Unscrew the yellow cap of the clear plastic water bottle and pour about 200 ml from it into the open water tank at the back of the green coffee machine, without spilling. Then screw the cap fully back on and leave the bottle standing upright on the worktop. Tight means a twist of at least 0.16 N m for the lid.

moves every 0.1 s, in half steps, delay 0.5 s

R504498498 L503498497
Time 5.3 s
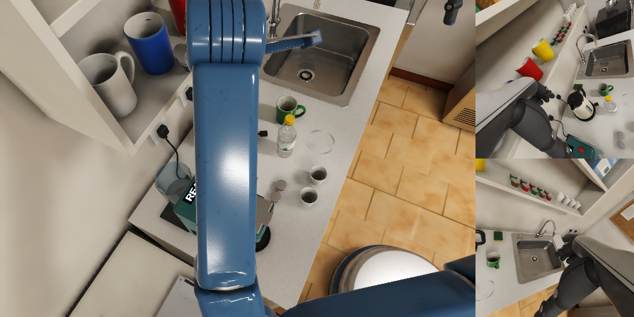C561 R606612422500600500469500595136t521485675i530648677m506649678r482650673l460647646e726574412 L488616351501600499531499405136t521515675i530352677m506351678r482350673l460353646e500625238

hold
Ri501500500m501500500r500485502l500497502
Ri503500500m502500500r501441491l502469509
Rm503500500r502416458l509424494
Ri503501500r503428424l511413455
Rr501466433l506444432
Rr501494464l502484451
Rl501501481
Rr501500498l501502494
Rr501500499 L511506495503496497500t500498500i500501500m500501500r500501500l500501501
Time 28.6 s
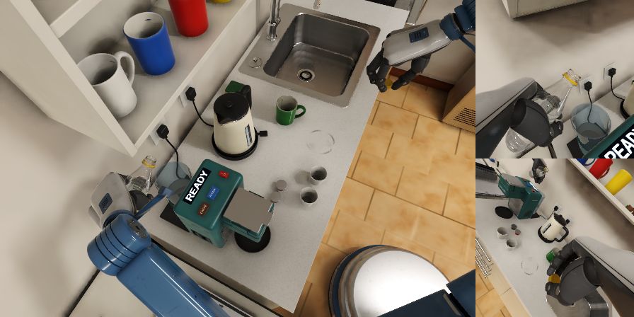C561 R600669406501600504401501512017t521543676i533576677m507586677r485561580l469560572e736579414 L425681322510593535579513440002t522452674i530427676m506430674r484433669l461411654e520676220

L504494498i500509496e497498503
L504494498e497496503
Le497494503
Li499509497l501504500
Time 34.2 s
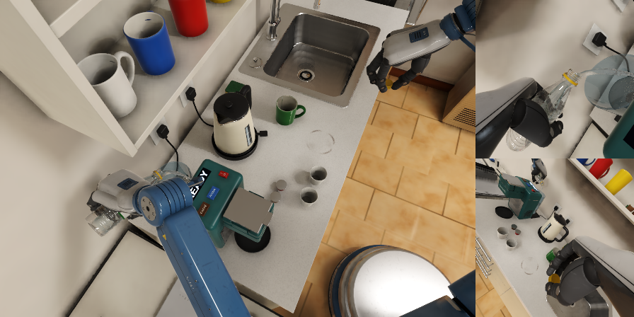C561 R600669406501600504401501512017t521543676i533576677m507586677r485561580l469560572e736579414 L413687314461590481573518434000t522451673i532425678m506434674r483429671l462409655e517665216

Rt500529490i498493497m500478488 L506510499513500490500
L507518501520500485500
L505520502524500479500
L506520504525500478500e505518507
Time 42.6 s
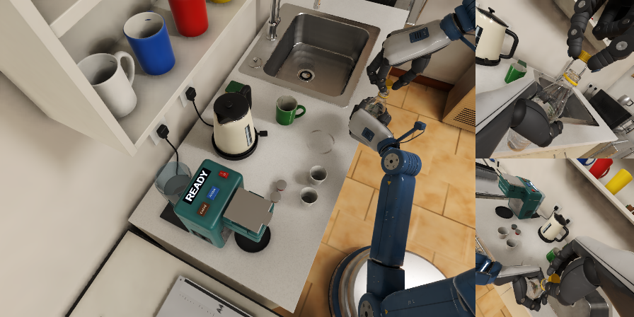C561 R600669406502600504401501512017t521543676i533577677m508586677r485561580l469560572e735579414 L607712419542533584589500455000t521451673i532425678m506434674r483429671l462409655e590735252

R506506498 Lt504473492i497519493m500501500
R510502498
R514500498502500504500
R514500496501500508500
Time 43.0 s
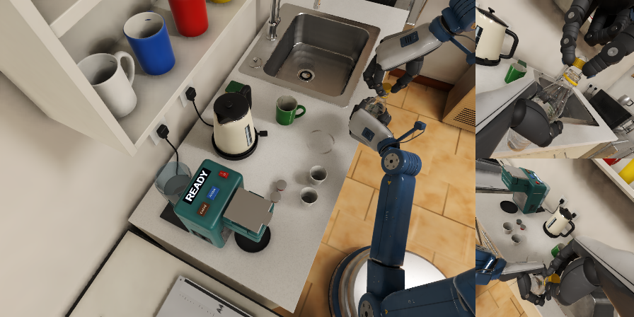C561 R600673405513599501401513511017t521543676i533577677m508586677r485561580l469560572e728579414 L607712419542533584589500455000t521451673i532425678m506434674r483429671l462409655e590735252

R512500497501500513500
R510502498501500517500e535512505
R506502498501500517500
R501502497500500511500
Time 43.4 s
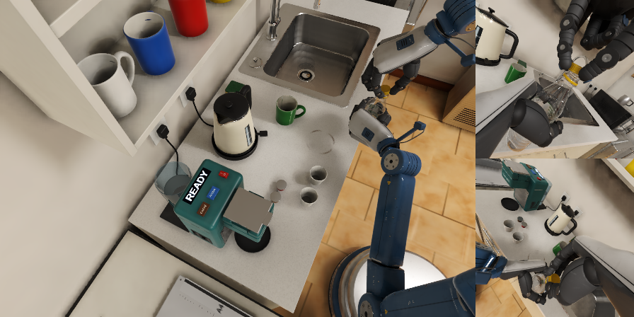C561 R601675405515599502402515511017t521543676i533577677m508586677r485561580l469560572e727579414 L607712419542533584589500455000t521451674i532425678m506435674r483429671l462409655e590735252

hold
R499500498501500502500
hold
hold
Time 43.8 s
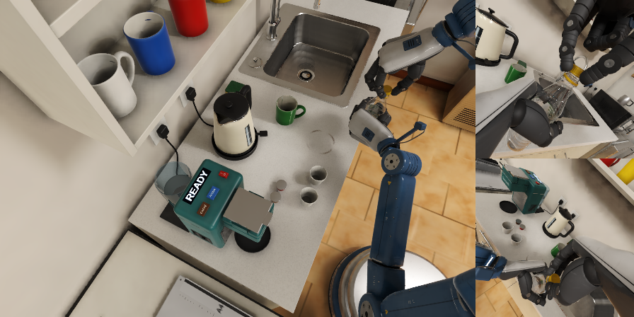C561 R602676405507600503401506511017t521543676i533577677m508586677r485561580l469560572e733580415 L607712419542533584589501455000t521452674i532425678m506435674r483429671l462409655e591735252

R501498497500520500500e493508503
R499498498500542500500
R497500499501558502500e480526509
R496498500503566503500e478562520
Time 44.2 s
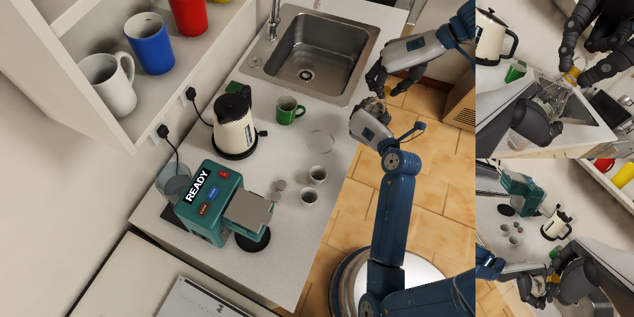C561 R602676405502600503401501511017t521543676i533577677m508586677r485561580l469560572e735581415 L607712419542533584589500455000t521452674i532425678m506435674r483429671l462409655e590735252

R498498501503570503500e465568520
R497498503503576501500
R497498503503584501500
R497498503504590500500
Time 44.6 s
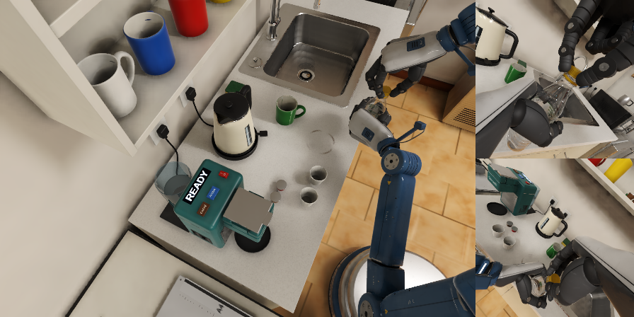C561 R601676405502600502403501526017t521543676i533577677m508586677r485561580l469560572e734581415 L607712419542533584589500455000t521452674i532425678m506435674r483429671l462409655e590735252

R499498503504598498500
R500498504504604498500e375486469
R502498506506604498500
R504498505505604496500e385490461
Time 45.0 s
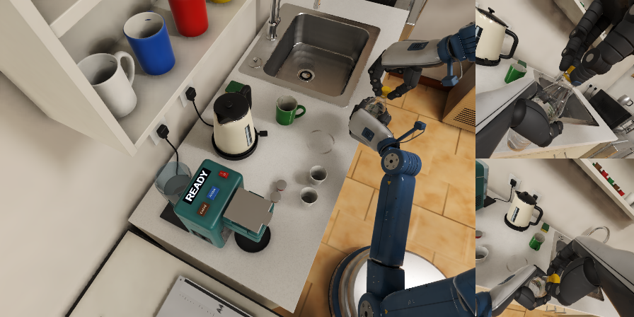C561 R601676406500600502428499570017t521543676i533577677m508586677r485561580l469560572e727591418 L607712419542533584589500455000t521452674i532425678m506435674r483429671l462409655e590735252

R506496504503606497500
R508496503504606498500e410520469
R510498502504604498500
R512498502501604497500e441532480
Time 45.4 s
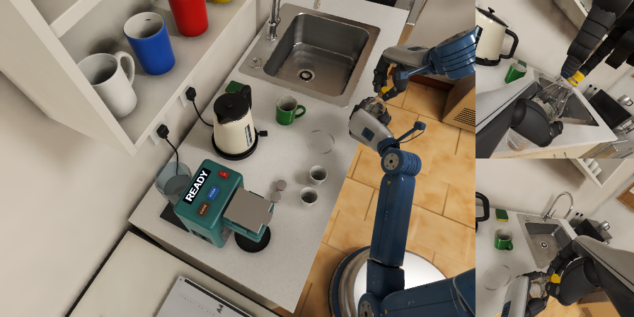C561 R600676407499600501491499600017t521543676i533577677m508586677r485561580l469560572e707589414 L607712419542533584589500455000t521452674i532425678m506435674r483429671l462409655e590735252

R512496502499604498500e449516478
R513496499500604500500e460510483
R511496495500606500500e477518493
R511496495500606500500
